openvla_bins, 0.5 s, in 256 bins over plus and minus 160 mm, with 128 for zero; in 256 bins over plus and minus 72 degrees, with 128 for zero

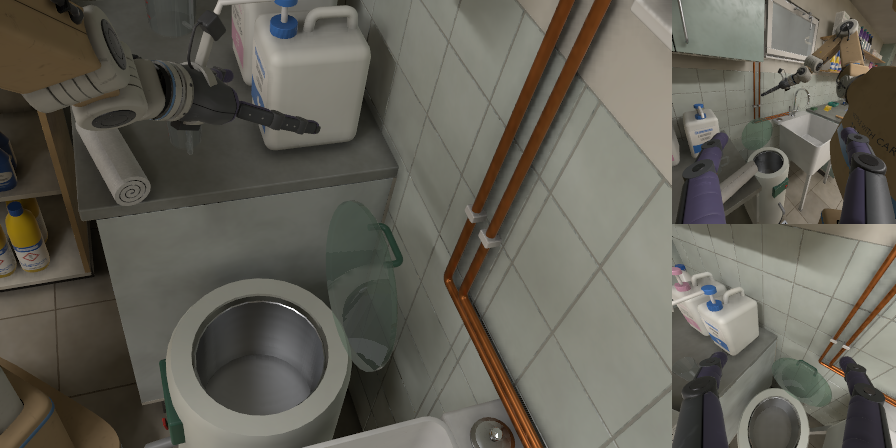R -87 -151 794, 54 -10 84, 75 51 -42, 126, tips 0 -74 146, 0 74 147. L -649 -362 794, 89 44 -12, -38 58 -72, 126, tips 0 75 146, 0 -74 147. Camera 1772, 12 -64 -76

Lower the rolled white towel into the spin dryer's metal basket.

136 146 150 145 114 166 255 128 128 128 128 128 128 128 128 128 128 128 128 255 128 128 128 128 128 128
